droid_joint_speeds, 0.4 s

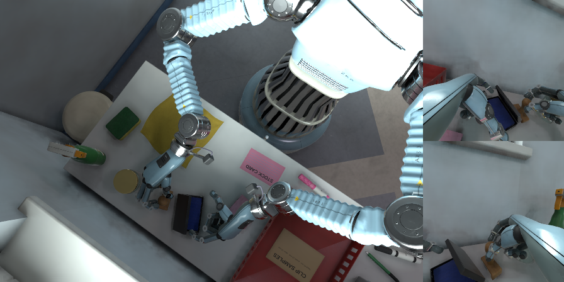R joints 39 55 -37 111 0 -56 110, 671 -179 797, 41 49 -77, 87 -45 18, 31, tips 16 66 127, 26 113 127, 7 113 127, -10 63 71, -21 61 62. L joints 112 42 -127 105 -9 -39 -157, 636 -54 801, 0 -82 -58, -98 -11 15, 71, tips 16 -25 127, 16 -155 128, 7 -69 82, -9 -63 72, -21 -60 63. Torso joints 255. Camera 550 -78 1672, -12 -9 -99, -57 82 -1

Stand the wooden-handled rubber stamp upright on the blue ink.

[0.00, 0.00, 0.00, 0.00, 0.00, 0.00, 0.00, 0.90, 0.000, 0.020, -0.002, 0.000, -0.011, 0.000, 0.000, -0.012, -0.002, 0.001, 0.000, -0.007, 0.000, 0.001, -0.009, 0.00, 0.00, 0.00, 0.00, 0.00, 0.00, 0.00, 0.35, 0.000, 0.000, 0.000, 0.000, 0.000, 0.000, 0.000, 0.000, 0.000, 0.000, 0.000, 0.000, 0.000, 0.000, 0.000, 0.000]
